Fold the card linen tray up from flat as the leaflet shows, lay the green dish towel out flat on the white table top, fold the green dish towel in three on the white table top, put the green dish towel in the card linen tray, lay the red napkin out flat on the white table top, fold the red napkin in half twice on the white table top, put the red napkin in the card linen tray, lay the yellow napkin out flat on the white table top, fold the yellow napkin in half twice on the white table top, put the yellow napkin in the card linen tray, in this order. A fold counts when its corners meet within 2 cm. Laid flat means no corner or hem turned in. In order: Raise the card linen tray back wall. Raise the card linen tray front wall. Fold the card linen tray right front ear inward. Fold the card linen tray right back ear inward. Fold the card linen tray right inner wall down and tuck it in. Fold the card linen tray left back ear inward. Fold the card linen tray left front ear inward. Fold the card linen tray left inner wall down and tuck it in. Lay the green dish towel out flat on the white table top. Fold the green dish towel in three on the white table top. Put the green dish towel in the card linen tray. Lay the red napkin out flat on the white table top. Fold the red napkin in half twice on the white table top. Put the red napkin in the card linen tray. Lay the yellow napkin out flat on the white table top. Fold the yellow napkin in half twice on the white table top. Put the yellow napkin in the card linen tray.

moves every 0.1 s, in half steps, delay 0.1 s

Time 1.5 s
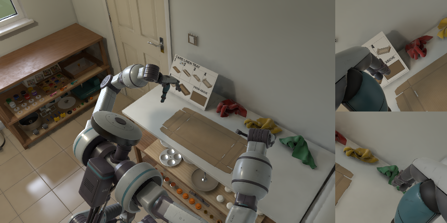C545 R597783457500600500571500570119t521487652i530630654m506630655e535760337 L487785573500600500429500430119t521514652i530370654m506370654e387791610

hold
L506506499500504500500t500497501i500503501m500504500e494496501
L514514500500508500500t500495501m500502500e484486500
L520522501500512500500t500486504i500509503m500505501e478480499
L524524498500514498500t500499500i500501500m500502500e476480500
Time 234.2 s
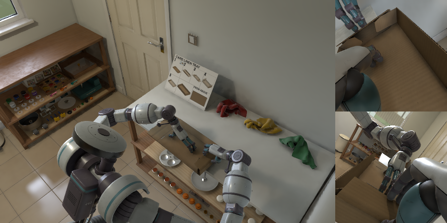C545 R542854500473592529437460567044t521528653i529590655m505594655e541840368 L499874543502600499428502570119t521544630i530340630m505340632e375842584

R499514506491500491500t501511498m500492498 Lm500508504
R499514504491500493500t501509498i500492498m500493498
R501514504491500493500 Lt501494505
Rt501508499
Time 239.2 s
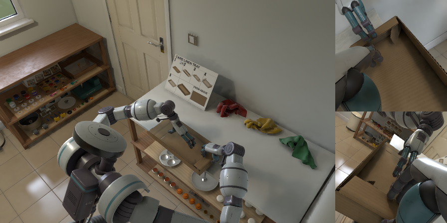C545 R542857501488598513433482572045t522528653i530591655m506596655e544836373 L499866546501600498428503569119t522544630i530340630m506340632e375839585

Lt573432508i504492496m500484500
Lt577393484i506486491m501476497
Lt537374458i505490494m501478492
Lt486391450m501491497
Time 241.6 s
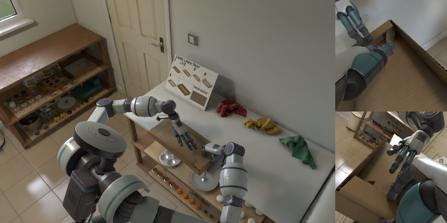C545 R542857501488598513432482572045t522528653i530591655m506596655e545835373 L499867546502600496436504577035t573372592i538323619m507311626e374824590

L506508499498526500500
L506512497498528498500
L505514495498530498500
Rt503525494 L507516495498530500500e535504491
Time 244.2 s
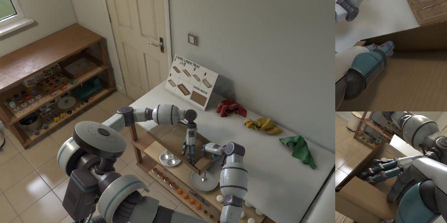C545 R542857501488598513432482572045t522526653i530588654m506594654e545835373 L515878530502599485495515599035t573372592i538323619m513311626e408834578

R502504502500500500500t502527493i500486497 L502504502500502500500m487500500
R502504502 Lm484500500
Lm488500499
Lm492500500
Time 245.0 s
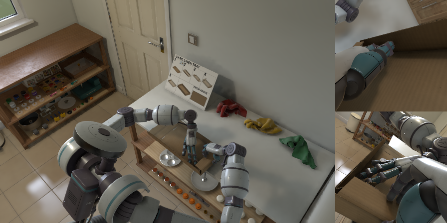C545 R543857501487598515433481571045t522525653i530587654m506593654e545835373 L516879530504599485497515599036t573372592i538323619m504309625e408835577

R498500498505500505500t501518497i500492499m500494499 Lm497500499
R498496498505500507500t501515497i500494499m500495499 Lm497500500
R498496498507500507500t501509498i500497499m500497499 Lm498500500
R500494500507500505500t500502500i500501500m500499500 Lm498502502
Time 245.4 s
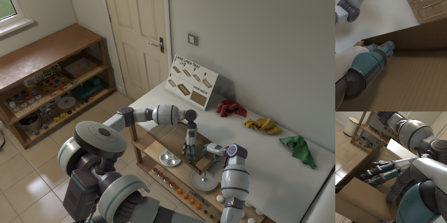C545 R543857501483597518434476571044t521525653i530585654m506594655e544836371 L516879530503599485496515599037t573372592i538323619m504308623e408835577

R500494498507500505500t501500500m500500499 Lm499504504
Rt500500501i500501500 Lm501503502
Rt500501500m500499500 Lm503500500
Rt500501500 Lm504499499
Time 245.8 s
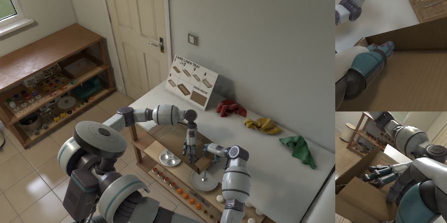C545 R543855501480595522434470569045t522524653i530586654m506594654e543837370 L516879530503599485495515599035t573372592i538323619m503311626e408835577

hold
Ri500502501 L502500500500496502500
L506498497500490502500
L509498495501484504500
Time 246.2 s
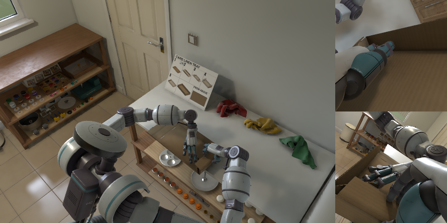C545 R543855501480595522434470569045t522524654i530586654m506594655e543837370 L516879530502599485492515599035t573372592i538323619m506310626e408835577

L511498494500482502500
Ri500503501 L511500492500482502500m497500500
Rt500500499 L511502492502480502500
Ri501506501 L513502492502480502500m494499500e489494508
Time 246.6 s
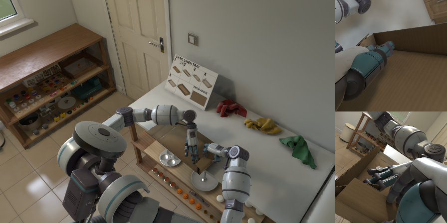C545 R543854501480595522435470569043t522524654i530583653m506593654e543837370 L517878529503599486482515597035t573372592i538323619m514311626e407835578

R498510502i501507502m500499500 L513502490500478502500m489499499e487494508
Rt500501500i501509502m500498500 L513502490500478502500m486498499
Ri501510502m500499500 L513500490500480502500m484498498
Ri500499500 L510502497500484502500m489498498
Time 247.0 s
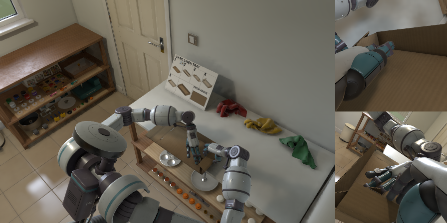C545 R543854501480595522434470569048t520523653i530590655m506592654e543837370 L519878526505599486472514595036t573372592i538323619m506310626e405835579

Rt501502500i500500499m500499500 Lm501501500
L498500500500498500500m504500499
Rt500502500i500501500 Lm505500499
Rm500499500
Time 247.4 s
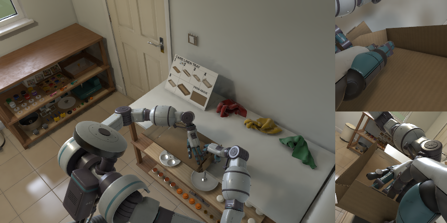C545 R543855501480595522434470569046t521525653i530590654m506591654e543837370 L520878526504599487467514593035t573372592i538323619m505311626e404835579

Rt500501500
hold
R500500502502500502500t500498500i500502500m500502500 L497500505500498500500
R505498503505498505500 L490500512500496500500
R507498503507496509500t500496500i500504500m500504500 L485498519500494500500
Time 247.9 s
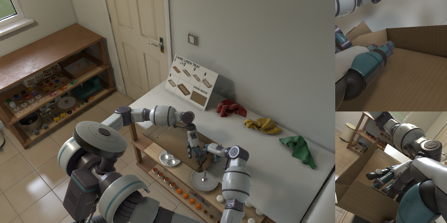C545 R543855501480595523435470569045t521525653i530590655m506591654e543837370 L520878526504599487467514593035t573372592i538323619m506310625e404835579

R507496505507496509500t500496500i500504500m500503500 L483498521500492500500
R505498505510496511500m500503500 L483498521500492500500
R507498505510496511500t500496500i499504500m500504500 L479498521500490500500
R507500505510494513500t500498500i499502500m500503500 L478498526500490500500
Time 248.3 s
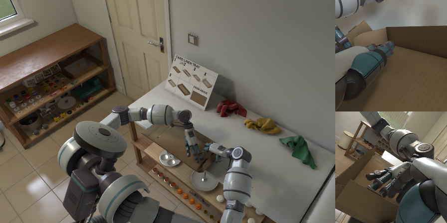C545 R544854502473592527435462565054t521521653i530595655m506595654e542840371 L517878530505599487462514591035t573372592i538323619m506310625e398835581

R507498503512494512500t500495500i500505500m500505500 L476498526500490500500e464492514
R502500502512496514500t500498500i500502500m500502500 L474500528500488500500
R502502502512498512500t500495500i500505500m500504500 L472500529500488500500
R500502502510500511500t500498500i500502500m500501500e494514499 L472502529500488500500
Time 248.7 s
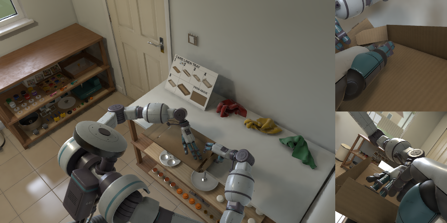C545 R545854503464587534437450560062t521517653i530599655m505600654e541844373 L512877536506599488455514588035t573372592i538323619m506310625e390834584

R500502502510500511500t500495500i500505500m500505500e493512497 L472502529500488500500
R500502502510500511500t501498500i500502500m500502500e494512499 L473502524500490500500
R498502502510500511500t501494500i500504500m500505500 L475500522500490500500
R496504501507500509500t501497500i500502500m500502500 L477502522500490500500
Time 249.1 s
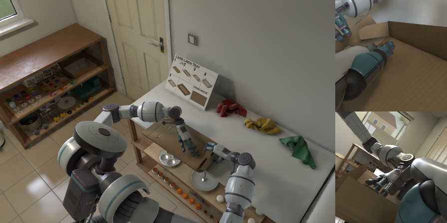C545 R545854504457581540441441555070t521512653i530603655m505603654e540847373 L506878541507599488447514584035t573372592i538323619m506310625e381833586

R496504501507500507500t500494500i500505500m500505500 L481502519500490500500
R496504503505500507500t500498500i500502500m500502500 L482500517500492500500
R498504502505500507500t500495500i500505500m500505500 L482500515500494500500
R498502502505500505500t500493500i500505500m500506500 L486502512500496500500
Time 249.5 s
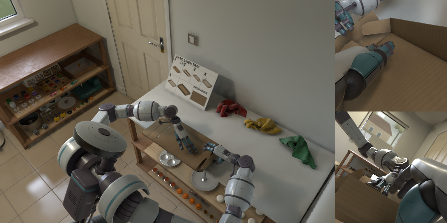C545 R544854504453576544444435552080t521507653i530607655m505607654e538850372 L502878545508599489442514580035t573372592i538323619m506310625e375833587

Rt500495500i500505500
Rt500498500
Rt500501500
hold
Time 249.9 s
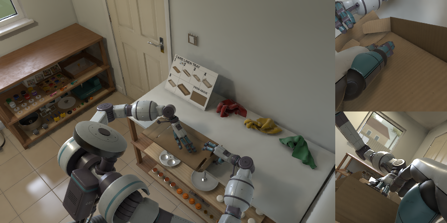C545 R543854504451574546446433551090t521502653i530612655m505613654e537851373 L500878547508599489440514579035t573372592i538323619m506310625e372833588

hold
hold
R500500498 L498498500
hold
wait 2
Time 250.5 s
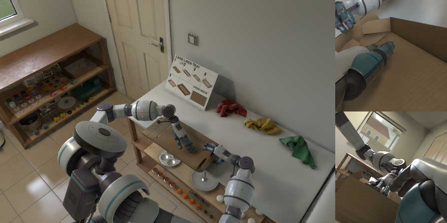C545 R544854504451574546446433551090t521503653i530613655m505613654e537851372 L500878547508599489440514579035t573372592i538323619m506310625e372833588

hold
L504512501
L507524503
L505526503
L502518502m500500501
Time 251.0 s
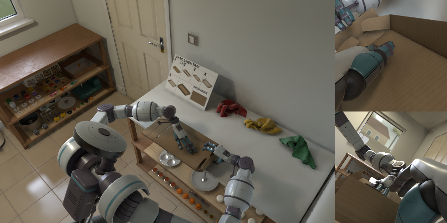C545 R543854504451574546446433551090t521503653i530613655m505613654e537851372 L501881547508599489440514579036t573372592i538323619m507309624e373834587

L500516500m499501502
L500514500m499503504
R500500500 Lm499505505
L500510500m499505506
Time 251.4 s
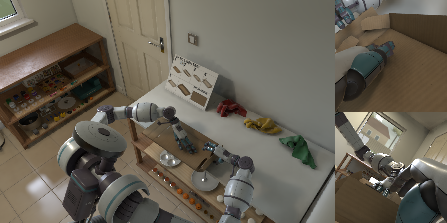C545 R543854504451574546446433551090t521503653i530613655m505613654e537851372 L501882548510599487441516579038t573372592i538322618m507307622e372836587

L498510500i500501502m499506507
Rt500501500 L498510500
Lm499507508
Li500501501m499508509
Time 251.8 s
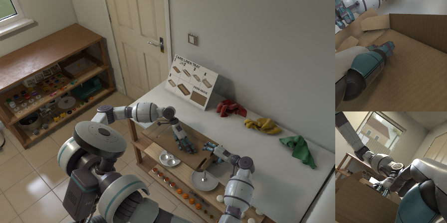C545 R543854504451574546446433551090t521503653i530613655m505613654e537851372 L501882547511599487441517579037t573372592i538322619m507308622e372837587

R500502502m500499500 Lm499508509
R497500507 L500514500m499508510
R492500511t500502500i500499500m500498500 Li500502502m499509510
R490500512t500504501m500499500 L498516500m499510511
R489498510502500502500t500508501i500497500m500498500 L498516500505498507500m499509510
R493492507505500503500t500509501i500496500 Lm499510512
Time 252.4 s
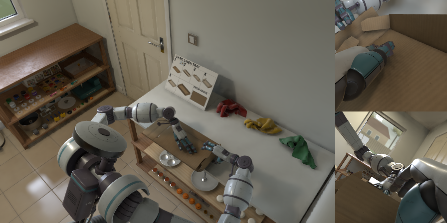C545 R542854506451574545446433551088t521503653i530612655m505612654e537852373 L501883547511598486441518579037t573372592i537322619m506308622e372837586

R493488507505500505500t500509500i500496500m500498500 L498516502m499511512
R495490507505500507500t501509500i500496500m500497500 Li500502503
R495492507505500507500t500509500i500496500m500496500 Lm499510511
R495496507505500505500t500507500i500496500 L500516502i500503503m499512513
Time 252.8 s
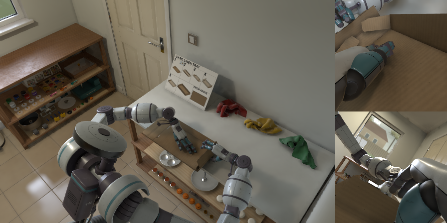C545 R540852507449571548448430549078t521510654i530608655m505610654e537853374 L501883547512598485441519578037t573372592i537322618m506308622e371838586

R495496507505500505500t500504500i500498500m500497500 Lm499513514
Rt500497499i500501500m500499500 Li500502502m498514514
R501500504t500496499 Li500503503m498514515
L498516502m498515515
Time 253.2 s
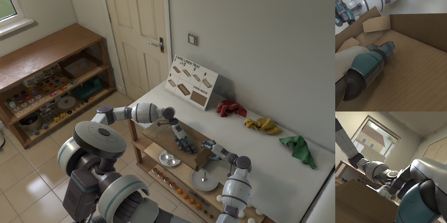C545 R539851508446568550450427547073t521512654i530604655m505606655e536855375 L501883547512598485441519578037t573372592i538322619m507308623e371838586

Rt500499500 Li500503503m498515515
Li500503504m498516516
Rt500501500i500499500m500499500
R502502500502500502500t500505500
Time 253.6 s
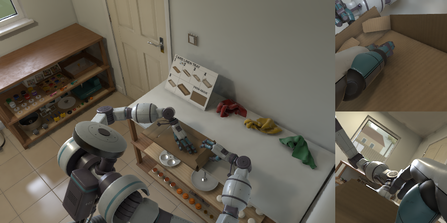C545 R539851508446568550450427547077t521508653i530606655m505606655e536855375 L501883547512598485441519578036t573372592i537323619m506309624e371838586

R504502499t500509500i500497500m500498500 Lm499516516
R504504499503500504500i500497500 Lm499517517
R504502499503500504500t500508500i500497500m500498500 Li500502502
R504502499503500504500t500507500i500497500m500497500
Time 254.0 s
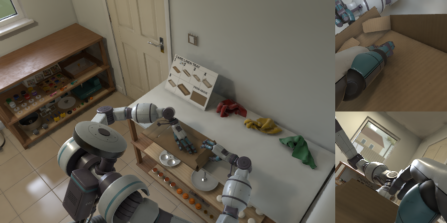C545 R540851507446567551451426546072t521512653i530603655m505604655e535856375 L501883547512598485441520578036t573372592i537323620m506309624e371838586

R506500499503500504500t501507500i500497500 Lm499517517
R506500499505500503500i500497500m500497500 Lm499518517
R504500497505500505500t500506500i500497500m500497500e500502498
R502502498t500506500i500497500m500497500 Li501502502m499518518
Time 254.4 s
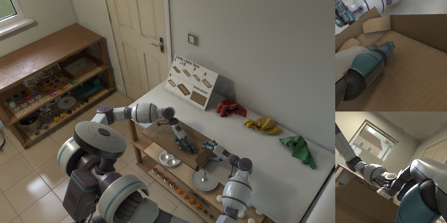C545 R540851507444564552453424544064t522516653i530600655m506601655e535857374 L501883547513598485441520578036t573372592i537323620m506309624e371838586

R504504499503500504500t500506500i500496500m500497500 Li501501502
R504502499505500503500t501507499i500496499m500496499 Lm499518518
R504504499503500504500t501508499i500495499m500496499 Li500501501
R506506497503500504500t501509499i500495499m500495499 Li500501500m499518517
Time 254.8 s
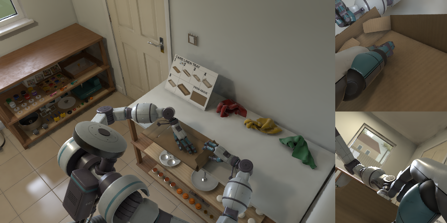C545 R541850506443562554455421542055t521521653i530595655m506598654e534857374 L501883547513598485441520578036t573372592i538323620m506309625e371838586

R506508497i500496500
R504506499503500504500t500501500i500500501m500499500 Li500501501
R504506499 Lm499519518
R504506499503498504500i500501500
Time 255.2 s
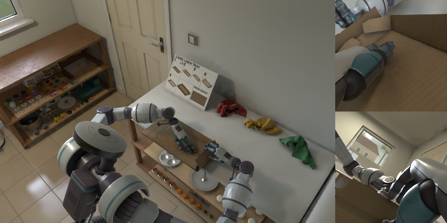C545 R542851505441559555457420541044t522527652i530591654m506593654e533859374 L501883547513598485441520578036t573372592i538323620m506310625e371838586

R504508499503498504500
R502508500503500504500 L499520504m499520518
R502510500
R502510502t500501501i500497500m500497501
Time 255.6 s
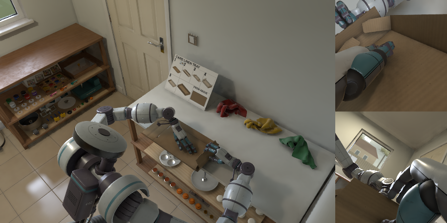C545 R542852504440557556458418539045t521528652i530592654m506594654e533860374 L501883547513598485441520578036t573372592i538323620m506310625e371838586

R501510504498500498500
R499508506493500493500t500501500m500497500
R495506507488500488500t500502500i500497500m500496499 Li500499500
R493506509486500486500t500502500i500497500
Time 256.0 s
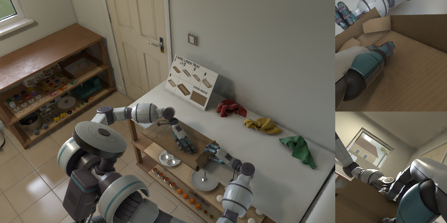C545 R543852504441559555457419540040t521531652i530590654m506593655e533859374 L501883547513598485441520578035t573372592i538323620m506310625e371838586

R493506509486500486500t500503500i500496500
R495508509486500486500t501504499i500496499m500495499e516472498 Li500500499
R497510509486500486500t501504499i500495499m500494499e516472498 Li500503502m499520519
R497510507486500488500t501505499i500494499 Li500501501
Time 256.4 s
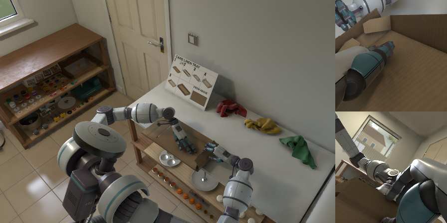C545 R542853505448570549449428547039t521532652i530589655m506593655e536854373 L501883547513598485441520578036t573372592i538322620m506310625e371838586

R497512507488500488500t501506499 Li500500499
R497512507488500488500t501507499i500493498m500493498 Li500499499
R497514507488500490500 Lm499521519
R497514507488500490500t501504500i500494499
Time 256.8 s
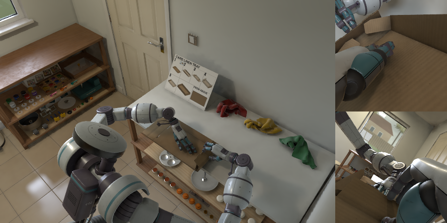C545 R541853505454578542442438553039t521532652i530590655m505593655e539849373 L501883547513598485441520578036t573372592i538323619m506310625e371839586

R497516507490500489500t500498501i500497500m500495499
R497516507491500491500t500495501i500500501m500496499
R497518507491500491500t500493501m500496500
R497518507491500491500t500492501
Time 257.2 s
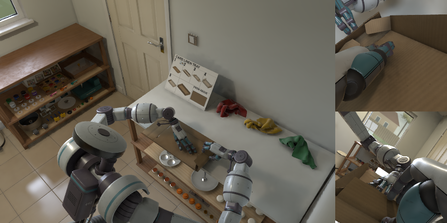C545 R541853506460584537438446557039t521532652i529590655m505593655e540846374 L501883547513598485441520578036t573372592i538322619m506310625e371839586

R499518506491500491500t500490502i501501500
R499520506491500493500t500490502m501495499 Lm500521519
R499522506491500493500t500489502
Rt500489502i500502500m501496499
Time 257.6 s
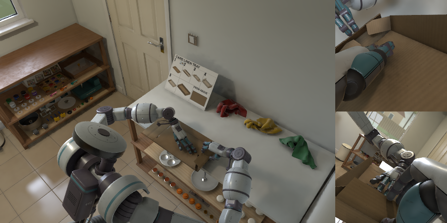C545 R541854506466588532435453560040t522530652i530589655m506592655e542844375 L501883547513598485441520578036t573372592i538322619m506310625e371839586

Rt500488502
Rt500490501
hold
Rm500501500
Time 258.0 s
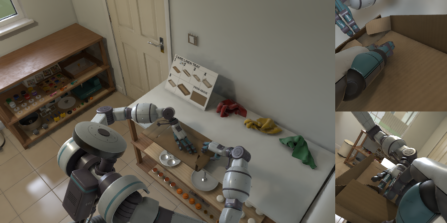C545 R541854506468590530434457561046t521523654i530591655m506587654e542843375 L501883547513598485441520578036t573372592i538322619m506310625e371839586

R497514507500500502500t500499500i500499500m499502500
Rt500503501
Rt500506500
Rt500507500m500501501 L497518505
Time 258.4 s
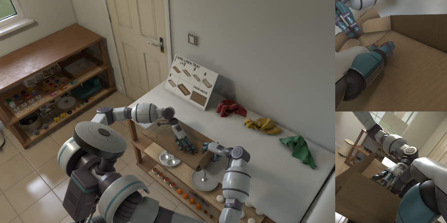C545 R541856506468590529434457561053t521517654i530590655m506589654e542843376 L501883547513598485441520578036t573372592i538322619m507310625e371839586

Rt500507499
Rt500507499
Rt500507499
Rt500507499 Lm499522519
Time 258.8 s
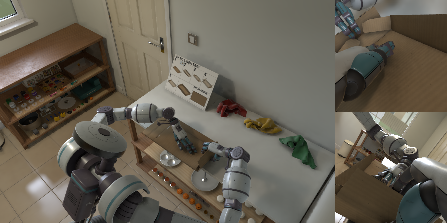C545 R541856506468590530434456561048t521522654i530590655m506590655e542844376 L501883547513598485441520578036t573372592i538322619m506310625e371838586

hold
hold
Rt501505500
Rt501503500i500501500m500501500
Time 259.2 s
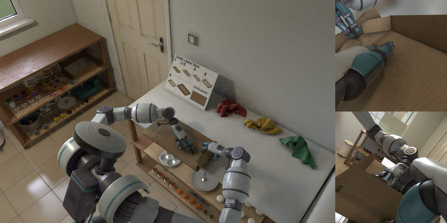C545 R541856506468590530434456561044t521525653i530590655m506590655e542844375 L501883547513598485441520578036t573372592i538322619m506311626e371838586

R502502502500500502500t501502500i500502500m500502500
R502502502503500504500t500502499i500501500m500501500 Lm499521519
R502502502505500503500t500498500i500503500m500503500
R502502502505500505500t500501500i499500500m500500499e497500494
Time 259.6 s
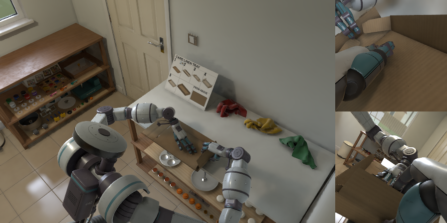C545 R541856506467589531435455561045t521526653i530591655m506592655e542844375 L501883547513598485441520578036t573372592i538322619m506311626e371838586

R502500502505500505500t500497500i500503500m500503500
R504498501505500505500t500499500i500500499m500500499
R504498501505500507500t500496499i500504500m500504500
R504496499505500507500t500499499i500501500m500501500
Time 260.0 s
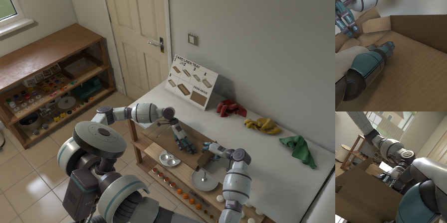C545 R541856506464587534436450559050t521523653i530593655m506594654e541844375 L501883547513598485441520578036t573372592i538322619m506310625e371838586

R502496500507500507500t500496499i500504500m500504500
R502496500507500507500i500501500m500501500
R502496502507500509500t501495500i500505500m500504500
R503494504507500509500t501498500i500502500m500501500 Lm500521520
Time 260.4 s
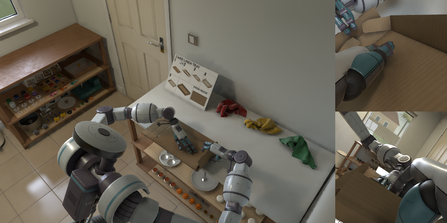C545 R541854506459583538439444556058t521518652i530596654m506597654e540846374 L501883547513598485441520578036t573372592i538322619m506310625e371838586

R497494507510500511500t501495500i500504500m500505500
R493492509510500513500t500498501i500501500m500502500
R491492509512500514500t500496501i500504500m500505500
R491496509512500514500t500500501i500502500m500502500 Lm499520519
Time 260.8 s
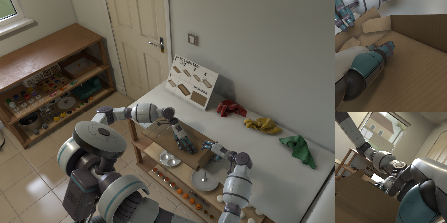C545 R540852507454577543443437553068t522511653i530600655m506600654e538850374 L501883547513598485441520578036t573372592i538322619m507310626e371838586

R495500507510500513500t500498500i500505500m500505500
R497502507510500511500i500503500m500503500 Lm499519518
R497504505510500511500t500498500i500504500m500503500
R499506504507500509500t501500500e492514499
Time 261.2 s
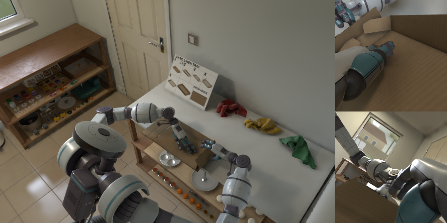C545 R539850508447570549449428547076t521508653i530604655m505605654e536854375 L501883547513598485441520578036t573372592i538322619m507310626e371838586

R501504504505500505500t500501500 Lm499519517
Rt501502500
R498504502500500502500t500503500
Rt500504500 Lm499520518
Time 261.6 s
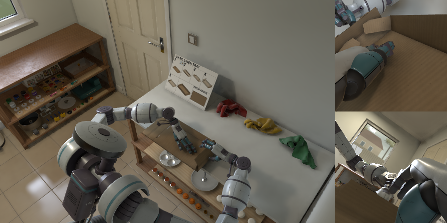C545 R539850508445565552452424545080t522506653i530606655m505606654e535856375 L501883547513598485441520578036t573372592i538322619m506310626e371838586

hold
R501504504t501504500
Rt500503500i500498500m500499500 Lm499521518
R502504502502500502500t500505500
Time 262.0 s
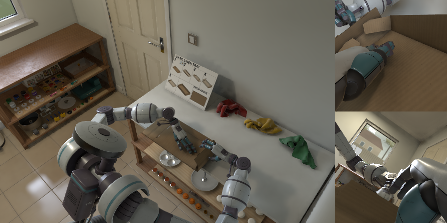C545 R538851508445565552452424545078t521508653i530606655m505606654e535856375 L501883547513598485441520578036t573372592i538322619m506310626e371838586

R504504499505500505500t500508500i500496500m500498500
R508506497505500507500i500496500m500498500 Lm499521519
R507506495507500507500t501508500i500496500m500497500 Lm499520518
R507506495505500505500t501507500i500497500m500497500
